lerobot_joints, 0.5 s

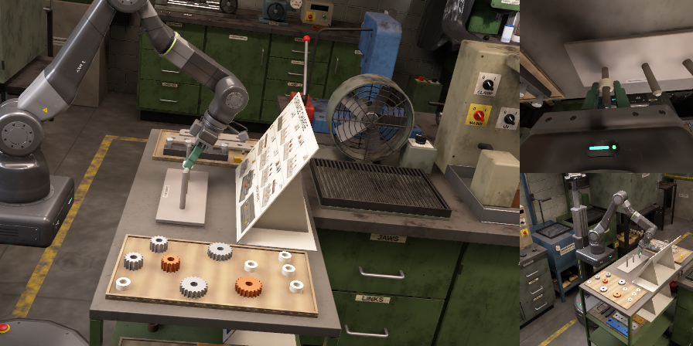R joints -17 41 80 7 83 14, 485 89 71, -43 -1 -90, 1 -100 0, 27. Torso joints 480. Base. Camera 540 -1416 737, 9 91 -41, 99 -3 13
{"j1.pos": -16.9, "j2.pos": 41.3, "j3.pos": 80.3, "j4.pos": 6.8, "j5.pos": 82.7, "j6.pos": 14.2, "grip.pos": 24, "t1.pos": 480.0, "forward.pos": 0.0, "left.pos": 0.0, "turn_left.pos": 0.0}

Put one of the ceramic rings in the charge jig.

{"j1.pos": -17.0, "j2.pos": 44.1, "j3.pos": 81.4, "j4.pos": 6.9, "j5.pos": 78.8, "j6.pos": 13.9, "grip.pos": 17, "t1.pos": 480.0, "forward.pos": -0.2, "left.pos": 0.1, "turn_left.pos": 0.0}
